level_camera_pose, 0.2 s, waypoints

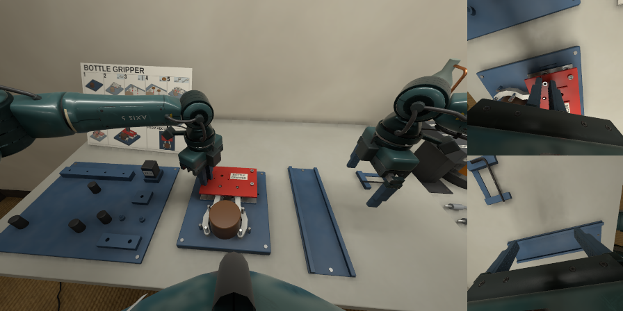R 311 342 287, 0 100 0, -9 0 -100, 110. L -76 386 335, 0 100 0, 53 0 85, 14. Base. Head 0 42. Camera 1278, 0 67 74, 100 0 0
R578585322500600500491500400110 L481596334500600500553500585014 B500500500 E500500

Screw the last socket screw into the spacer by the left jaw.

L481596334500600500502500600014 E499500
